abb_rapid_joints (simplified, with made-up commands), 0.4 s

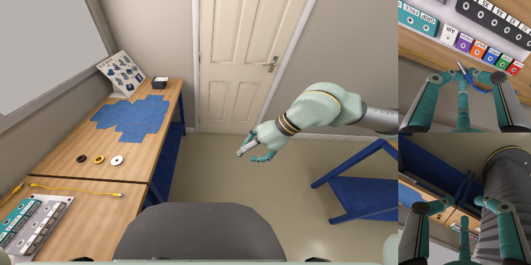R joints 92 60 -83 134 -108 85 55, 381 -167 239, 11 39 -91, -99 10 -8, 45, tips 0 -31 146, 26 15 147, -27 15 147. L joints 83 67 89 66 49 125 53, -4 768 187, 3 -9 -100, -63 -77 5, 7, tips 0 15 146, 6 -7 143, -5 -8 143. Torso joints 438. Base. Head 0 46. Camera 104 2 624, 69 0 -72, 0 -100 0
T_ROB_R: MoveAbsJ [92.1,60.3,-82.8,134.1,-107.8,84.8,54.6], v10, fine, tool0;
T_ROB_R: g_MoveTo 45.2;
T_ROB_R: Set_thumb [0.0,-30.8,146.2];
T_ROB_R: Set_index [26.2,15.0,146.6];
T_ROB_R: Set_middle [-26.8,15.4,146.8];
T_ROB_L: MoveAbsJ [83.4,67.3,89.1,66.2,49.2,125.2,53.4], v10, fine, tool0;
T_ROB_L: g_MoveTo 6.6;
T_ROB_L: Set_thumb [0.0,15.2,145.7];
T_ROB_L: Set_index [5.8,-7.4,142.7];
T_ROB_L: Set_middle [-5.3,-7.7,142.6];
Set_torso [437.5];
Set_base [0.0,0.0,0.0];
Set_head [0.1,45.8];

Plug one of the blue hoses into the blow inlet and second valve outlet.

T_ROB_R: g_MoveTo 45.5;
T_ROB_R: Set_thumb [0.0,-31.1,145.6];
T_ROB_R: Set_index [26.8,15.5,146.0];
T_ROB_R: Set_middle [-26.3,15.7,146.0];
T_ROB_L: MoveAbsJ [104.2,66.0,71.1,67.6,33.0,134.7,24.0], v300, fine, tool0;
T_ROB_L: g_MoveTo 6.8;
T_ROB_L: Set_thumb [0.0,-7.2,132.9];
T_ROB_L: Set_index [-11.5,7.4,127.7];
T_ROB_L: Set_middle [11.9,6.9,128.3];
